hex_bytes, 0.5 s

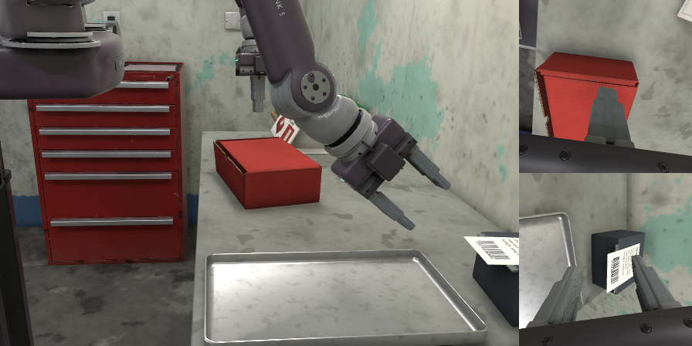R 223 232 591, 76 65 9, 62 -76 19, 60. L 3 211 1109, 4 98 -17, 97 0 25, 0. Base. Camera 358, 1 32 95, 100 -3 0

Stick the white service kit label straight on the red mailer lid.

60484C9197356EEA4C5C97FA801801800800800FEE800800800
